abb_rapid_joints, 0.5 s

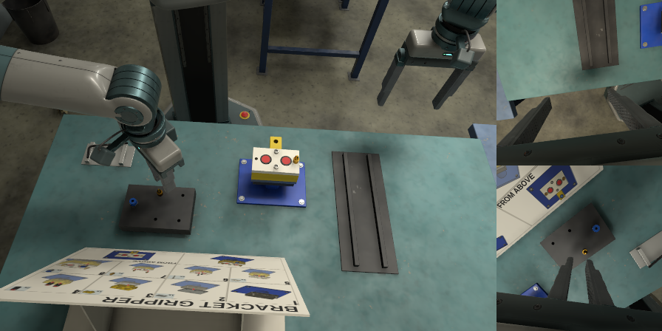R joints 100 40 -105 112 -87 79 -44, 561 -187 92, 0 1 -100, -91 -42 -1, 25. L joints 93 61 -85 110 -86 97 29, 555 366 165, 0 0 -100, -34 -94 0, 112. Torso joints 709. Base. Camera 946 -146 756, -48 18 -86, 30 95 3
T_ROB_R: MoveAbsJ [99.6,40.0,-104.8,112.1,-86.7,78.8,-44.1], vmax, fine, tool0;
T_ROB_R: g_MoveTo 25.0;
T_ROB_L: MoveAbsJ [93.5,60.7,-84.7,109.6,-85.7,97.1,29.2], vmax, fine, tool0;
T_ROB_L: g_MoveTo 112.0;
Set_torso [708.6];
Set_base [0.0,0.0,0.0];

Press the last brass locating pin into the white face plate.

T_ROB_R: MoveAbsJ [98.3,42.1,-105.5,112.7,-88.3,78.4,-52.6], vmax, fine, tool0;
Set_base [0.1,0.0,0.0];
